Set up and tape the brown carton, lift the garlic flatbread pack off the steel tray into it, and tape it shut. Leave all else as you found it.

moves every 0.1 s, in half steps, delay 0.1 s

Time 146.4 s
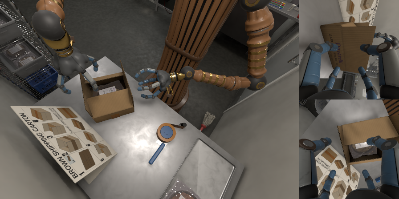C563 R431645345500600500582500442149t500415679i584500679m500584679r415500679e417575449 L504671356405525480497432427100t500560679i559500679m500440679r440500679e674654363

hold
R501498502 L499498502
R499498502
hold
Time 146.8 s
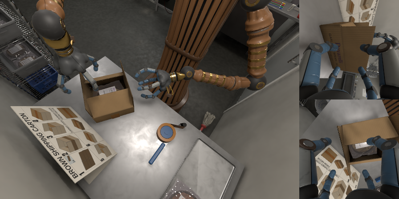C563 R431644345500600500582500442149t500416679i584500679m500584679r415500679e417575449 L503671357405525480497432427100t500560679i559500679m500440679r440500679e674654363

hold
hold
R516508490500484500500
R525524479500470500500
R522548482500476500500
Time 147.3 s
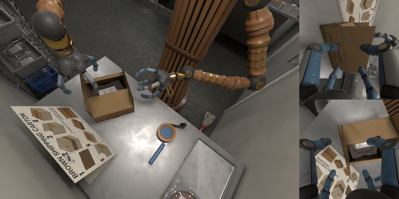C563 R433646344501600500586499449149t500415679i584500679m500585679r415500679e418577446 L503671357405525480497431427100t500560679i559500679m500440679r440500679e674654363

R515568492499488502500 L502500501
R511582499e509544492
R505586504e508542494
R505578504e508538494
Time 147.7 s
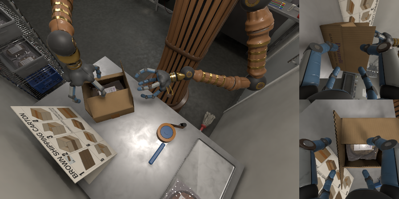C563 R436662342500600500590500457150t500415679i584500679m500585679r415500679e420586445 L503671357405525480497432427100t500560679i559500679m500440679r440500679e674654363

R507568504
R508560507
R509552505m500499500
R514534509499504502500
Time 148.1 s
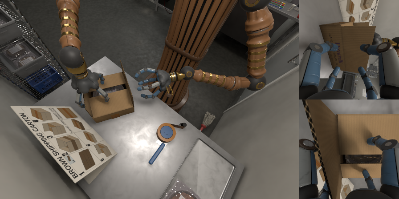C563 R437677342501600500590499457149t500416679i584500679m500584679r415500679e422593445 L503671357405525480497432427100t500560679i559500679m500440679r440500679e674654363

R521516513499508502500 L501498502
R525508514499510502500i502501500m501502500 L501498504
R527504515499510502500 L501498504500498500500
R525504514499510504500 L499500502
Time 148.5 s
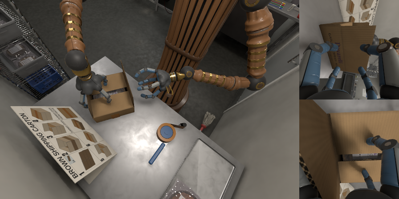C563 R441680344501600501588499452148t500416679i583499679m499583679r415500679e422595446 L503671357405525480497432427100t500560679i559500679m500440679r440500679e674655364

R523502513499508504500i502502501m502503500 L496498501500498500500
R516500509499506502500i502502501 L476494495501498498500
R509496505i502502501m501503500e501494498 L457492491502500494500e447508469
L453494490504500480500e429502453
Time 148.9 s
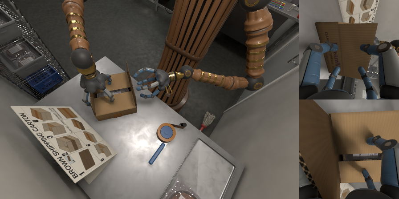C563 R444679346501600501585499447149t500415679i585500679m501584679r415500679e421595447 L499670356406526479498432427100t500560679i559500679m500440679r440500679e667656361

R502498501m500503500 L461496492506500466500e418500446
Ri501501500 L471500498508500461500e413490436
L477502499509500459500e408476426
L480508498509502457500t500501500e400468423
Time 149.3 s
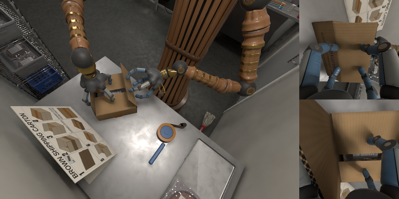C563 R444679346501600501585499447149t500416679i585500679m501585679r415500679e421595447 L492671354415549480482439423100t500560679i559500679m500440679r440500679e650654348

R502500501 L480514498512502455500
R500494500t500499501 L482526497510502459500t500499500
R496484501i500501500 L482540497509502465500
R490456499m499502501 L485552500i504497502
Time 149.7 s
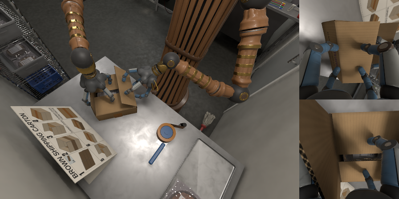C563 R444678346501600501585499448151t500415679i586501679m501586679r415500679e421594447 L489675354435574484465452420102t500561679i557502678m500440679r440501679e630647336

R484426497i499499500m499499500 L496548501502500501500t500498501i501499501
R482406497499502502500m499498500e491448495 L504536501498500508500
R480398496t500501499e492440491 L506526500498502508500t500497500r503496500
R475398494e495442490 L504516499i497502500
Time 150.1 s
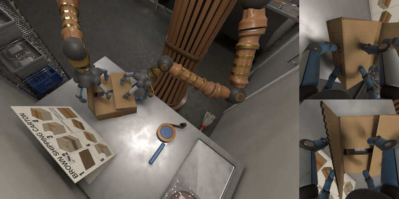C563 R440661345500600500585500447151t500415680i586500679m500586679r415500679e419584448 L488683354435574485465453419102t500562680i562498679m500440679r438503679e633650339

R473404494i499500500 Lt500496499i497503500r505495499
R482438497 L500508500500500500500r505495499
R494478500 Li497503500r506495499
Lt500497499r506495499
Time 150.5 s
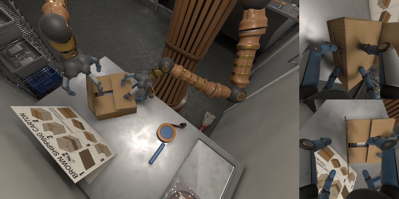C563 R435645344500600500585500447150t500416679i585500679m500585679r415500679e418577447 L488684354434573485466452419100t500560679i561499679m500440679r438502679e634651339

Li497503500r507495499
Li497504500r507494499
Li496504500
R502500501 Lr507495499
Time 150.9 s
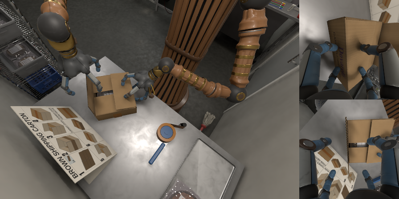C563 R435645344500600500585500447150t500416679i585500679m500585679r415500679e418577447 L488684354434573485466452419099t500559678i561499679m500440679r439501679e634651340

R500502500 Lt500499500i496504500r508495499
Lr508495499
hold
Li495504500
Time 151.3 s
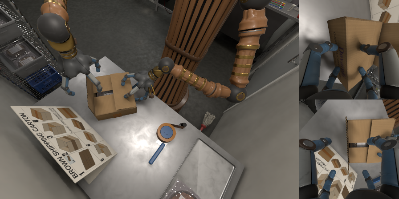C563 R435645344500600500584500447150t500416679i585500679m500585679r415500679e418577447 L488684354434573485466453419099t500558678i561500679m500440679r439500679e634651340

Lr508495499
R490500497502500494500t500504500i496500500m500495500r505500500 Lt500500501
R467504492503498484500t500510500i490500500m500489500r510500500 Li495503499r509495499
R447506488505498476500t500511500i489500500m500488500r512500500 Lt500501500
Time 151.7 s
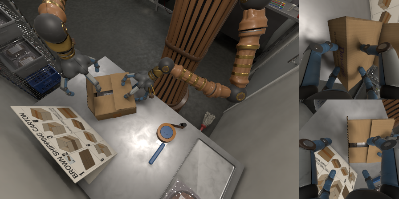C563 R431646343506600501585496447142t500420679i581500679m500581679r419500679e418578446 L488684354434573485466453419099t500558679i560501679m500440679r440500679e634651340

R440508486506500473500t500508500i489500500m500488500r512500500 Lt500501500
R445512487506500473500t500505500i488500500m500488500r512500500 Li494503499
R455518490505498476500t500504500i488500500m500488500r512500500e522512450 L502504499i494502499
R471530493505498478500t500506500i488500500m500488500r512500500e525516453
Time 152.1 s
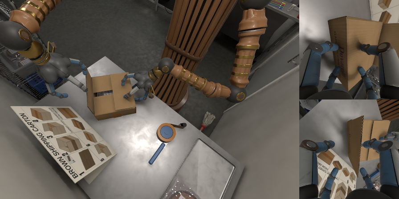C563 R419649340527596507583480447118t500429679i567500679m500566679r434500679e422582438 L488684354434573485466453419099t500559679i560501679m500440679r441499679e634651340

R492546500503500482500t500510500i488500500m500488500r512500500e522528463
R510556503504502487500t500512500i488500500m500488500r512500500
R521550506503500490500t500512500i487500500m500488500r512500500
R539534510501500498500t500512500i487500500m500488500r512500500 Li495501499
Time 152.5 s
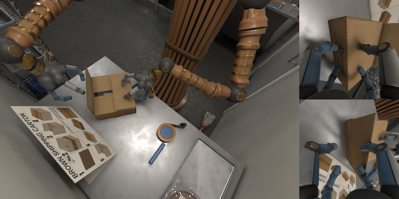C563 R420660340539592510580472447091t500441679i553500679m500552679r448500679e426589433 L488684354434573485466453419099t500559679i560501679m500440679r441499679e634651340

R558512516497500510500t500512500i487500500m500488500r512500500
R571502520494500519500t500512500i487500500m500488500r512500500e480504546
R579510522495500524500t500512500i494501500m501495500r506500500 Li494501500
R580524520494500525500t500512500i496502500m502496500r506500500
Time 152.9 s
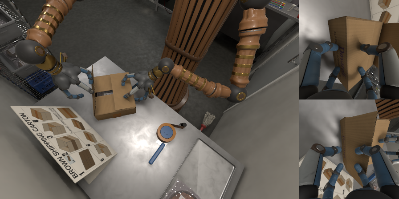C563 R434663344527596507583480447061t500457679i537498679m497537678r461500679e421591444 L488684354434573485466453419099t500559679i560501679m500440679r441500679e634651340

R573540514492500527500t500504499i493502498m503493498r509500497 Li494500500
R562548511492498527500t500513494i479503491m503479491r524500490 Lr507497499
R550550507490492520500t500521489i469503484m502468484r534500482e501518509 Li495500499
R540542500481484509500t500518492i477502488m502476488r525500487e499520518
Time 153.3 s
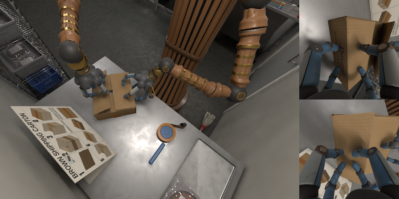C563 R446672346508600500587493451025t500472673i516499670m499517670r482500671e421594448 L488684354434573485466453419099t500559679i559500679m500440679r441499679e634651340

R532518491471468491500t500492505i520501509m501519509r482500508e496532541 Lr506497500
R529498486465456479500t500483510i528502514m501527514 Lr506497499
R526492483461452476500t500481510i524501511m500523511
R525492480462452474500t500488506i516501506 Li497501499
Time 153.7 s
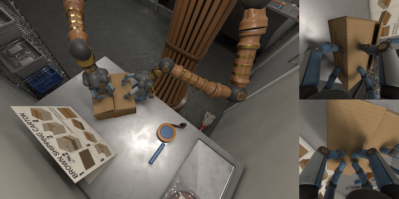C563 R454673343522596481595475482049t500465678i531499677m500534679r467500678e420602459 L488684354434573485465453419099t500559679i558500679m500440679r441500679e634651340

R527492479462452474500t500492503i510501503
R528496477464454474500i506501502
R532500472469462478500t500497501i499500500 Li498501500
R538502466476472484500t500499500i497500499e522538477 Lr505497500
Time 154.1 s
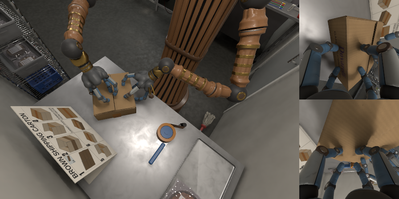C563 R460671337547583469588459523057t500459681i539500680m500536679r464500678e424615463 L488684354434573485465453419099t500559679i558500678m500440679r442500679e634651340

R546506460486484490500t500501500e517520464 Lr504497500
R543512463i498500499
R529520473t500501500
R513526485t500501500 L504500499i499501500r504498499
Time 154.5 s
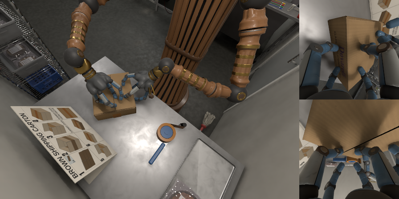C563 R469673330552579468584457531053t500462680i536501679m500536679r464500678e427618457 L488684354434573486465453419099t500559679i558500679m500440679r441499679e634651340

R506524495 L508486500
R504522501t500498501 L516470501502496499500i501500500r501500500e503496497
R506520502i501497501 L529458494511488499500i502499500r497502500e509502505
Rt500494502 L540456487521476498500r496502501e515510513
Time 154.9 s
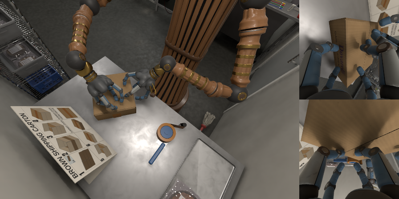C563 R468675329552579467585457531047t500469677i534503678m500536679r464500678e427619457 L491679353435574485469456416099t500559679i558500679m500440679r444498678e636650340

Rt500492503 L551460476535460496500e514524529
Ri502496501 L558466468545446495500
Rt500491504i503495502 L561468464548442494500
Rt500490504 L558472461546440493500
